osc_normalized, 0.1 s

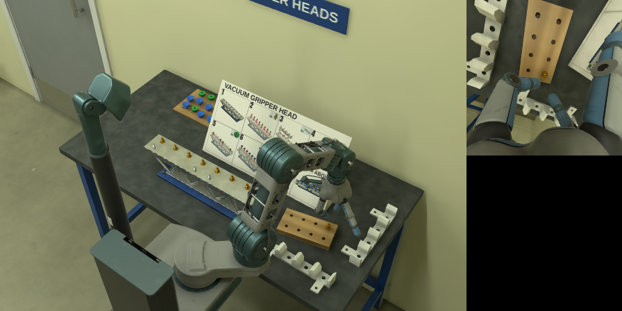R 499 -212 118, -1 1 -100, 95 -32 -1, 28, tips 0 -23 157, 124 0 138, 0 23 157, -124 0 138. Base. Camera -599 -693 1579, 54 44 -71, 61 -80 -3

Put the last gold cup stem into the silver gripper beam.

[0.000, 0.001, -0.085, 0.000, 0.000, 0.000, 0.66, 0.000, 0.000, 0.000, 0.000, 0.000, 0.000, 0.000, 0.000, 0.000, 0.000, 0.000, 0.000, 0.000, 0.000, 0.000]
